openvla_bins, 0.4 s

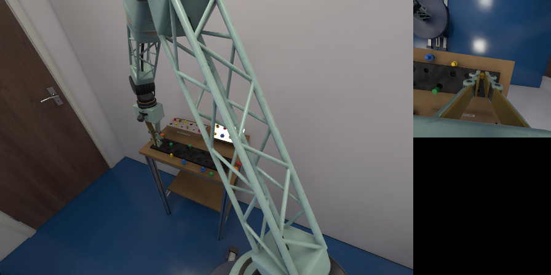R -288 24 876, 0 78 63, -91 -26 31, 12. Base. Head -21 39. Camera 1523, 0 -78 -63

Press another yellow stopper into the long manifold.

172 99 148 128 128 128 15 128 128 128 128 128
